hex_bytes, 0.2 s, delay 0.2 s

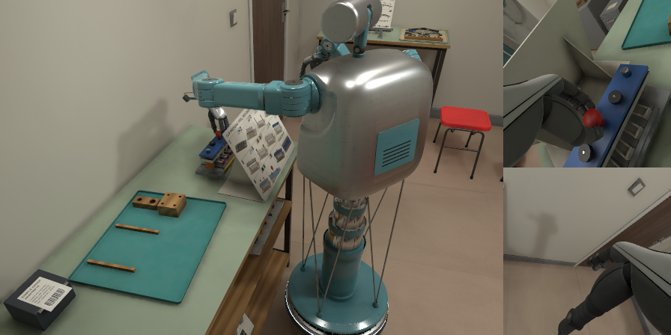R 247 656 1659, 0 100 0, -50 0 86, 96, tips 15 -12 123, 21 106 124, 4 106 125. L -158 761 1371, 0 100 0, -69 0 72, 30, tips 16 -24 125, 24 -69 125, 7 -69 125. Base. Camera 898, -2 57 82, 100 3 0

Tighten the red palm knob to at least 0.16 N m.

8008008008008008000008008008008008008008008008008098058057FA80C3639ED7EF7FB800800800800800800800800800800
